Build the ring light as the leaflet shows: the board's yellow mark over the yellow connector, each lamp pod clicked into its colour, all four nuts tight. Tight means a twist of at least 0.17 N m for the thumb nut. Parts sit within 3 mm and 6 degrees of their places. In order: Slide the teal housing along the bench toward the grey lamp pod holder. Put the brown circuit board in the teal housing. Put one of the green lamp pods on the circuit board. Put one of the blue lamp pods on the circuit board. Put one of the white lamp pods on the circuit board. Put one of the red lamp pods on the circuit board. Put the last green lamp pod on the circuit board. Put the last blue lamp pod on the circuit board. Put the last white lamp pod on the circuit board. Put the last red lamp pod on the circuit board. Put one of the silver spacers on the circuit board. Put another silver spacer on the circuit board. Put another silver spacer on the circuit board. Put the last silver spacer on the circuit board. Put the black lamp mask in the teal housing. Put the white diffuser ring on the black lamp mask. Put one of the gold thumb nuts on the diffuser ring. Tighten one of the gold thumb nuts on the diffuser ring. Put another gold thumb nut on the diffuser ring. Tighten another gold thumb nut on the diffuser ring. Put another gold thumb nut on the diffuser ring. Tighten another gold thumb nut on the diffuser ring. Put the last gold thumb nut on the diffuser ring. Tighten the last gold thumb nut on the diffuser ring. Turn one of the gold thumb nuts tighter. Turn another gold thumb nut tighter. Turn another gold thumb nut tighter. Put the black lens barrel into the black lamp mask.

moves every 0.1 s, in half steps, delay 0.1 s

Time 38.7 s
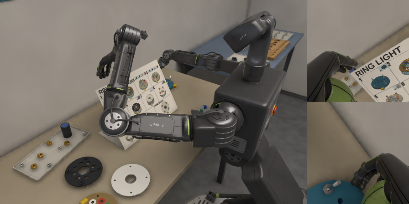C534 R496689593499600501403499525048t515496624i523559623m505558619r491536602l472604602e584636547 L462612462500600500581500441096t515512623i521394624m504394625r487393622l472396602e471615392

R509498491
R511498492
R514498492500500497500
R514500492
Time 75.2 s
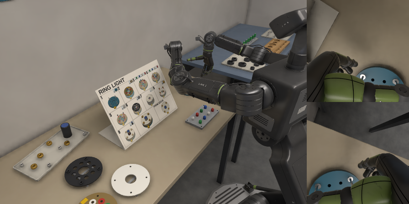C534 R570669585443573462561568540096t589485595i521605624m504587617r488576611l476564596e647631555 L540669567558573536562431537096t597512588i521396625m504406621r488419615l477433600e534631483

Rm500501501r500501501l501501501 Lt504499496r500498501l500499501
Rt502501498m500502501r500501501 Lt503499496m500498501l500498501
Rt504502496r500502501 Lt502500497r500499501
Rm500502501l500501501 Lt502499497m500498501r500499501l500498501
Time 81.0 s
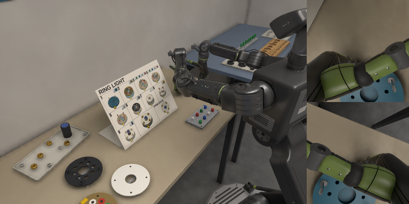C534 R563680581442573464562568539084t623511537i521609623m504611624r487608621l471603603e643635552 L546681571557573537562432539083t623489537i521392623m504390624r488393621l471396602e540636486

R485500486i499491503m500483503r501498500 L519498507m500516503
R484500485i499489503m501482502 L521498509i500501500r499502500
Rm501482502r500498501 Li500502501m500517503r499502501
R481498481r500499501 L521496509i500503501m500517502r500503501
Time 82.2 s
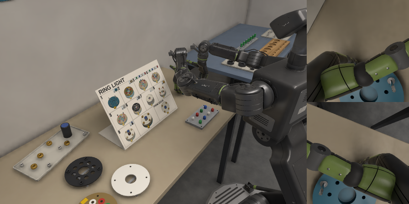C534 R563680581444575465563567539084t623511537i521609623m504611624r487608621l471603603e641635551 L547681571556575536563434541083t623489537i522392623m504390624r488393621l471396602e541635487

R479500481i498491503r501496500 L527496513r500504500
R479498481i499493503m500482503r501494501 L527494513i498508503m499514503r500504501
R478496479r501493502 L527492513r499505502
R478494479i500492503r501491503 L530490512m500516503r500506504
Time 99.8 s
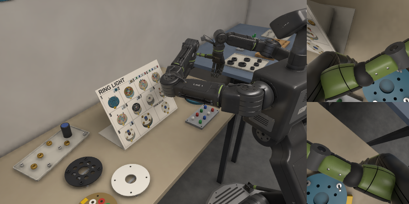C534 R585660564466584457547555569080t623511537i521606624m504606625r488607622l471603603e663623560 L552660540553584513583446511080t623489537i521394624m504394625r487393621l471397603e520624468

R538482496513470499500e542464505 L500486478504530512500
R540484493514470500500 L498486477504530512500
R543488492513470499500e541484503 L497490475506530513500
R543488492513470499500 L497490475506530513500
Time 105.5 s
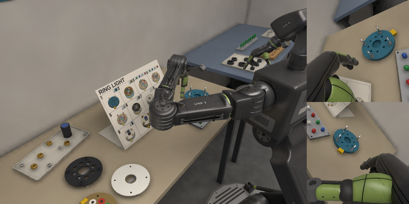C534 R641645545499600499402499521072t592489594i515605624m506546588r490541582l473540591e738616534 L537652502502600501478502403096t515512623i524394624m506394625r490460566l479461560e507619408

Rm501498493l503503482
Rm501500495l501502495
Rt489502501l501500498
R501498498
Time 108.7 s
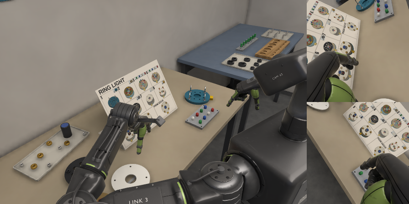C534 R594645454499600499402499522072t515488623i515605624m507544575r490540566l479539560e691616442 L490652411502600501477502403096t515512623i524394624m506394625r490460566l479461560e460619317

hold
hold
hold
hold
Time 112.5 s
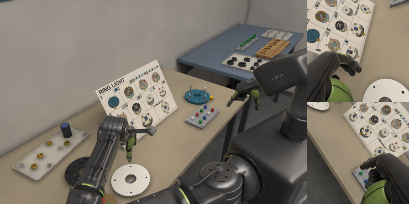C534 R594645454499600499402499522072t515488623i515605624m507544575r490540566l479539560e691616442 L478656401502600501499501400059t515491625i524418626m506415626r490460566l479461560e464618304

L440518449500472500500
L438518448500470500500i500495500
L438520448499470502500
L440522449499470502500
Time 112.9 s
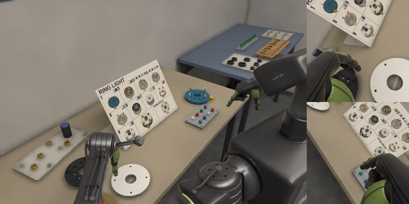C534 R594644454499600499402499522072t515488623i515605624m507544575r490540566l479539560e691616442 L464660390501600502521501402071t515496624i524410626m506410626r490460566l479461560e470616291

L441520451500470500500
L445522453499472502500
L455524462497476501500
L468528472500482500500e510502488
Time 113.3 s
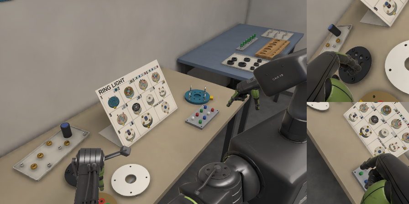C534 R594644453499600499402499522072t515488623i515605624m507544575r490540566l479539560e691616442 L450667379501600501544500410071t515496624i524410626m506410626r490460566l479461560e476613282

L475534479500486500500
L482538484499490502500
L487540487499492502500
L488538490500492500500
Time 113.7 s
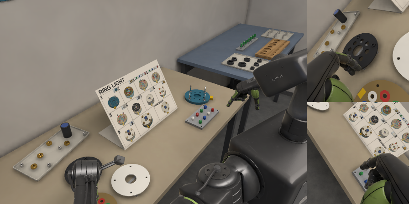C534 R594644453499600499402499522072t515488623i515605624m507544575r490540566l479539560e691616442 L446674375500600501551500414071t515496624i524410626m506410626r490460566l479461560e477614281

L491530492
L495518497500498500500
L498508499
hold
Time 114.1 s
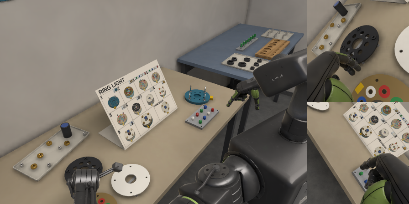C534 R594644453499600499402499522072t515488623i515605624m507544575r490540566l479539560e691616442 L444680374501600501553500415071t515496624i524410626m506410626r490460566l479461560e477614281

hold
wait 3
L501498503
hold
hold
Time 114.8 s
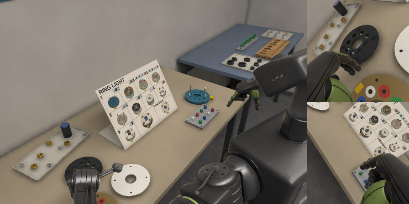C534 R594644453499600499402499522072t515488623i515605624m507544575r490540566l479539560e691616442 L444680374501600501553500415071t515496624i524410626m506410626r490460566l479461560e477614282

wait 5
L499504502t500499500
L499510502502498501500t500492500i499503500m500503499r500500499l500500499
L496520502t500497500i500503500m500503500r499500500
L496526502501500503500t500490500i500505500m500505499r500500499
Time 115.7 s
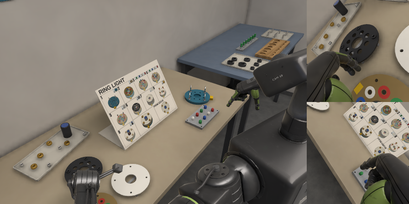C534 R594644453499600499402499522072t515488623i515605624m507544575r490540566l479539560e691616442 L443682374500600502554501416066t515492624i524412626m506412625r490460566l478461560e477614282

L496522502t500501500i500501500m500501500r500500501
L499516502502500501500t500502500
L502512501502500501500
L502512501
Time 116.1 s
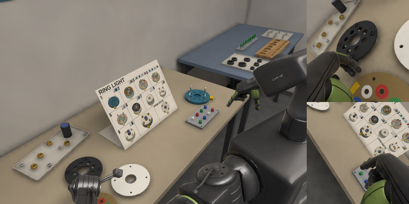C534 R594644453499600499402499522072t515488623i515605624m507544575r490540566l479539560e691616442 L443687375499600502554502416063t515491624i524414626m506414625r490460566l478461559e476614283

L502510501
L500508500
hold
L500500500
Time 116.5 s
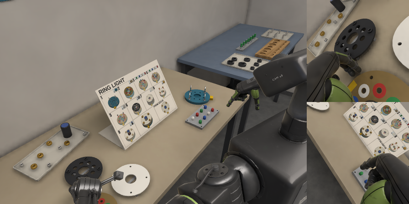C534 R594644453499600499402499522072t515488623i515605624m507544575r490540566l479539560e691616442 L443689375499600503554503416064t515492624i523414626m506413625r490460566l478461559e475615284

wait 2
Lt500488500i500511500m500512500
hold
Lt500489500i500511500m500512500
Lt500499500i500498500m500498500r500500499
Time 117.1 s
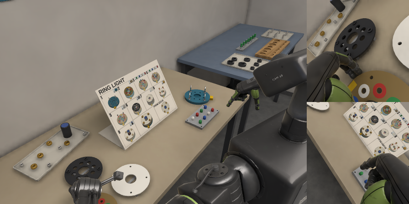C534 R594644453499600499402499522072t515488623i515605624m507544575r490540566l479539560e691616442 L443689375499600502554503416049t515485625i524421626m506421625r490460566l478461559e475615284

Lt501494499i500499499m500499499r500500497l501499498
Lt501491499i500500499m500500499
Lt501493499i499503500m500503499r500500497l501499497
Lt500491499i499507500m500507499r500500497
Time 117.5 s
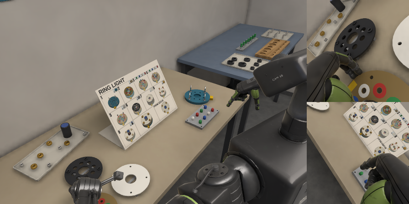C534 R594644453499600499402499522072t515488623i515605624m507544575r490540566l479539560e691616442 L443689375499600502554503416049t515484624i524420625m506420625r490460564l479460557e475615284

Lr500500497l500500498
Li500507499m500507499r500500497l500500498
Lm500506499r500500497l500500498
Ll500499498
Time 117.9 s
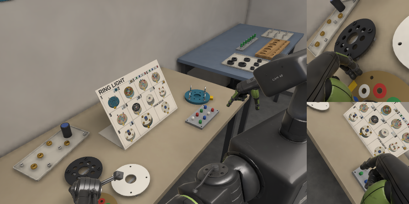C534 R594644453499600499402499522072t515488623i515605624m507544575r490540566l479539560e691616442 L443689375499600503554503416048t515484624i524422625m506422625r490460560l479460555e475615284

Lm500505499r500499497l500499498
hold
Li499505500l500499498
Lr500499499
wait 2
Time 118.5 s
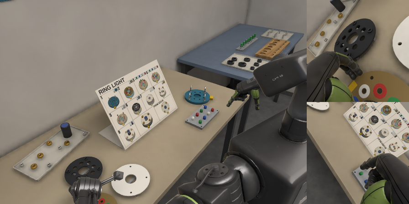C534 R594644453499600499402499522072t515488623i515605624m507544575r490540566l479539560e691616442 L443689375499600503554503416048t515484624i523421626m506422625r490458556l478458551e475615284

Lr499499499
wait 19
L500496500
L500490500
L502486501
L502484501t500493499i500504499m500503500r500499500
L502482501t500495500i500503500m500504500r500500501l501501501
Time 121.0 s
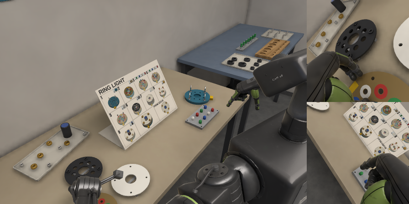C534 R594644453499600499402499522072t515488623i515605624m507544575r490540566l479539560e691616442 L443687375499600502554503416038t515478624i523426625m506425624r490458556l478458551e475614283

L502482501t500496500i500504500m500504500
L500500500t500504501i501499501m500499501r500502510l501503508
L500506500t501500500i500502500m500501500r500502508
Lt500495499i500503499m500503499r500501504l500500503
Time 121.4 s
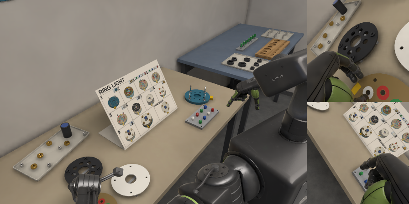C534 R594644453499600499402499522072t515488623i515605624m507544575r490540566l479539560e691616442 L443685375499600503554503416031t515474624i523429625m506429625r490459559l479460553e476614283

Lt500492498i500505499m500505499r500500497l500499498
Lt500494499r500500497l501500497
Lt500508501i500496500m500496501r500500502l500501502
Li500495501r500499504l500500504
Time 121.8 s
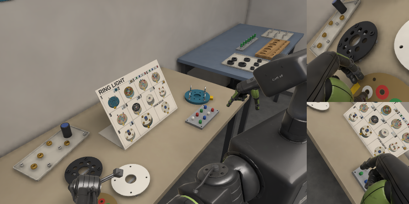C534 R594644453499600499402499522072t515488623i515605624m507544575r490540566l479539560e691616442 L443686375499600502554503416022t515469623i523432625m506432624r490460562l479460556e476614283

Lr500499503l500500503
Lr500500502
hold
hold
hold
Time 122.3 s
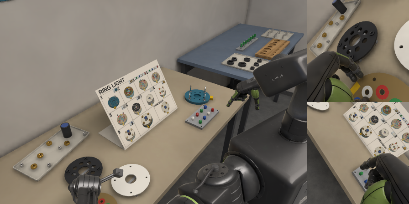C534 R594644453499600499402499522072t515488623i515605624m507544575r490540566l479539560e691616442 L443686375499600502554503416037t515479624i523427626m506427625r490460566l479461559e476614283

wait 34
Lt500509501i500492500m500492501
Lt500514501i500486500m500486501
Lt500512500m500488500
hold
hold
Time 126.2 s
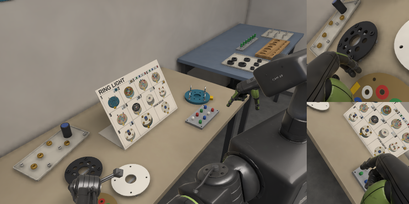C534 R594644453499600499402499522072t515488623i515605624m507544575r490540566l479539560e691616442 L443686375499600502554503416062t515491625i524414626m506415626r490460566l479461559e476614283

Lt500501500
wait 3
L502500501502500501500
L504500500505500503500
L506502499508500505500
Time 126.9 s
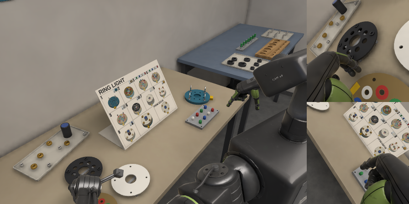C534 R594644453499600499402499522072t515488623i515605624m507544575r490540566l479539560e691616442 L443686375498600503554504416065t515493625i524414626m506414625r490460566l479461559e476614283

L504504500510500506500
L506506502507502504500
L503508502503502502500
L500510500
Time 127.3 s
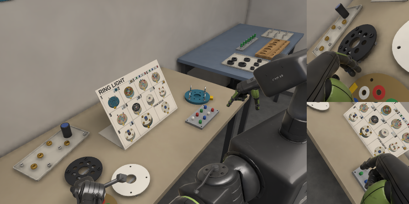C534 R594644453499600499402499522072t515488623i515605624m507544575r490540566l479539560e691616442 L444687375495599509553511416065t515493625i524414626m506414625r490460566l479461559e477614281

L500512500
L500510500
L500508500
hold
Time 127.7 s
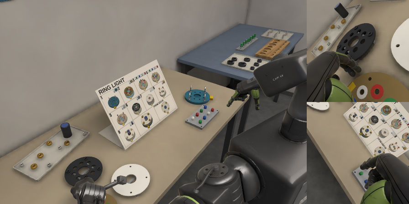C534 R594644453499600499402499522072t515488623i515605624m507544575r490540566l479539560e691616442 L444689375494599510553511416065t515493624i524414626m506414625r490460566l479461559e477614282

L500508500
hold
hold
hold
Lt502499500
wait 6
Lt503499501
hold
hold
hold
hold
hold
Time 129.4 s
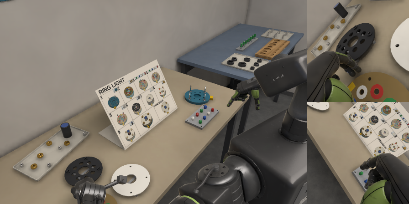C534 R594644453499600499402499522072t515488623i515605624m507544575r490540566l479539560e691616442 L444689375495599509553510416065t515493624i524414626m506414625r490460566l479461559e477614282

Lt503499500
hold
Lt504499500
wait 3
L500506500t502494500i500504500m500505500
L500502500t501495500
Lt500495500i500504500
Lt500495500
Lt500487499i500505499m500505499r500500498l500500498
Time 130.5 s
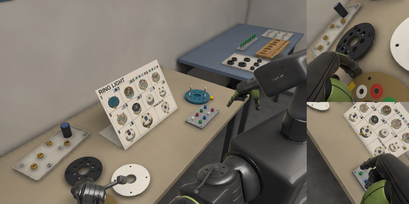C534 R594644453499600499402499522072t515488623i515605624m507544575r490540566l479539560e691616442 L444689375495599509553510416058t515491624i523417626m506418625r490460566l479461559e477614282

Lt501478498i499509499m500510498r500500497l500500497
Li499509499m500510498r500500497l501500497
L499502502t500504501i500498501m500498501r500500502l500500502
Lt500506501r500500502l500500502
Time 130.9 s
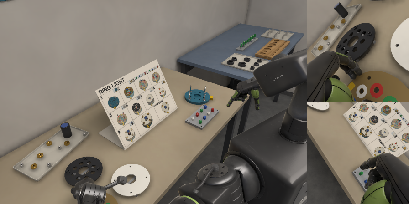C534 R594644453499600499402499522072t515488623i515605624m507544575r490540566l479539560e691616442 L444689375495599510553511416047t515483624i523421625m506421625r490460563l479461557e477614282

L500504500t500505500r500500502
Lm500499500r500500501l500500501
hold
hold
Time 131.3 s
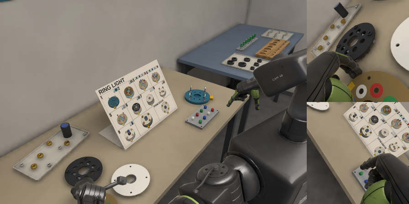C534 R594644454499600499402499522072t515488623i515605624m507544575r490540566l479539560e691616442 L444690375495599510553511416053t515487624i523419626m506418626r490460566l479461559e477614282

Lm500501500
hold
hold
hold
Lt500503500
hold
hold
Lt500504500
hold
hold
hold
hold
Lt501504500
hold
hold
Lt501505500
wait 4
Lt501500500i500503499m500504499
Lt500497500i500505499m500505499
Lt500500501i500501500m500501500
Lt500495500i500501500m500501500r500500499
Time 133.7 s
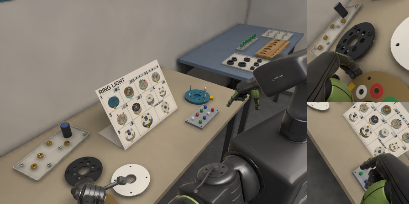C534 R594644454499600499402499522072t515488623i515605624m507544575r490540566l479539560e691616442 L444690375495599509553511416050t515486624i523421625m506421625r490460566l479461559e477614282

Lt501491499i500503500m500503499r500500497l500500498
Lt501490499i500504500m500505499l501500497
Lt501490499i500506500m500507499r500500497
Lr500500497l501499497
Li499506499r500500497
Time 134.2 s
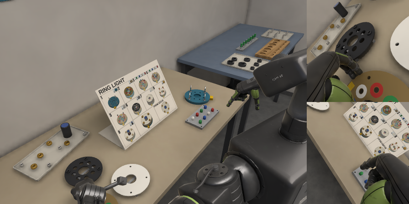C534 R594644453499600499402499522072t515488623i515605624m507544575r490540566l479539560e691616442 L444690375495599510553511416048t515484624i524421626m507421625r490460563l479461557e477614282

Lr500500497l500500498
Lr500499497l500500498
hold
Lt500489498r500499497l500499498
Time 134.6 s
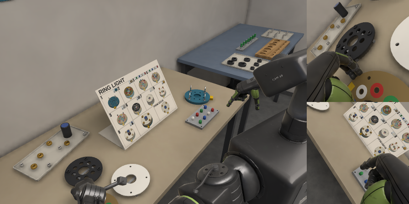C534 R594644453499600499402499522072t515488623i515605624m507544575r490540566l479539560e691616442 L444690375494599510553511416048t515485625i523422625m507422625r490459559l479460554e477614282

hold
hold
L502494501r500499499l500499499
L502492501
L499488502
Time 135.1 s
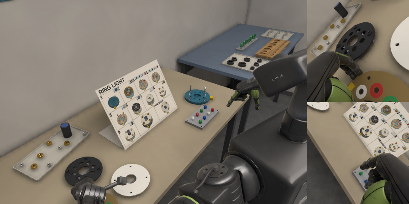C534 R594644453499600499402499522072t515488623i515605624m507544575r490540566l479539560e691616442 L444689375495599510553511416048t515484624i523422625m507422625r490459557l479459552e477614282

L499486502t500490499r499499499
L502486501
L503488499
L502488501
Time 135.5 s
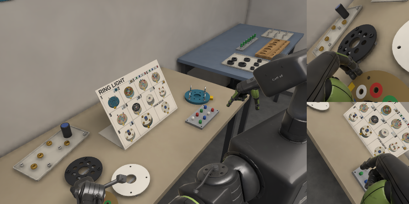C534 R594644453499600499402499522072t515488623i515605624m507544575r490540566l479539560e691616442 L444687375495599510553511416048t515485624i523422625m507422625r490458556l478459551e477613282

L501488503
L501488503
L500490500
hold
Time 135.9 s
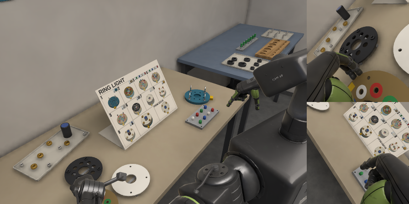C534 R594644453499600499402499522072t515488623i515605624m507544575r490540566l479539560e691616442 L444685376494599510553511416048t515485624i523422625m507422625r489457556l478459551e477613281

hold
hold
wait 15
L502490501
L502480501
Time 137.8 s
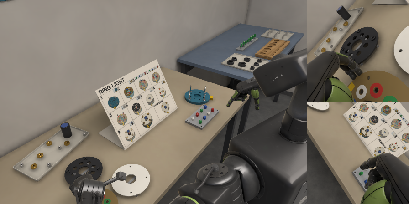C534 R594644453499600499402499522072t515488623i515605624m507544575r490540566l479539560e691616442 L444685375494599510553511416048t515485624i523422625m507422625r489457556l478459551e478613281

L500468500
L502460501
L507458504
L512460510
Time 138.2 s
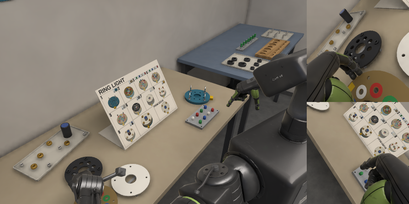C534 R594644453499600499402499522072t515488623i515605624m507544575r490540566l479539560e691616442 L444679376494599510553511416048t515485624i523422625m507422625r489457556l478459551e479612280

L522466521498496499500
L534474532498494499500
L543482540500494500500
L547488545500494500500
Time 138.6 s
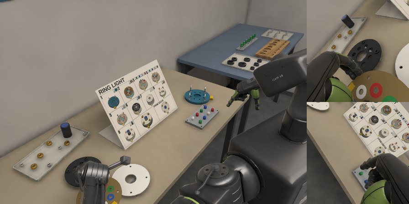C534 R594644453499600499402499522072t515488623i515605624m507544575r490540566l479539560e691616442 L449672380495599509555511417048t515485624i523422625m507422625r489457556l478459551e478613281

L547488545500494500500
L548490543500494500500
L550488541500494500500
L550488541500494500500
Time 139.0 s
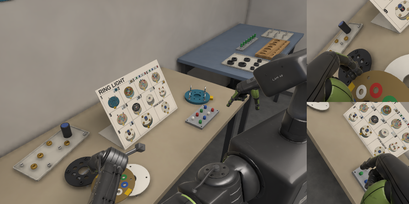C534 R594644454499600499402499522072t515488623i515605624m507544575r490540566l479539560e691616442 L459669389494599509559511420048t515485624i523422625m507422625r489457556l478459551e472616288

L548490540500494500500
L548490540500494500500
L548490540498494499500
L547492542498494499500e470514576
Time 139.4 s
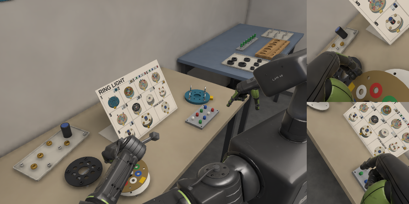C534 R594644454499600499402499522072t515488623i515605624m507544575r490540566l479539560e691616442 L470667398493599509563511423048t515485624i523422625m507422625r489457556l478459551e465620300

L547492545500494500500
L548490543500494500500
L548490543500494500500
L548490543500496500500
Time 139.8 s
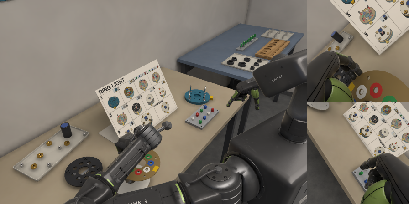C534 R594645454499600499402499522072t515488623i515605624m507544575r490540566l479539560e691616442 L480666408493599509566511426048t515485624i523422625m507422625r489457556l478459551e460624318

L548490543498496499500
L547490542498494499500
L545490538500494500500
L541492533502494501500
